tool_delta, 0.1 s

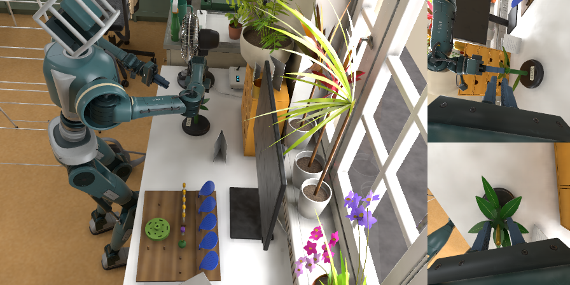R -11 1214 1462, 0 100 0, 99 0 -15, 35. L -158 1165 1511, 84 24 -48, -21 97 12, 11. Base. Camera 2111, 4 71 70, 100 -6 0

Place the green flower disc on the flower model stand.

R500499497 L500500500 B500500500
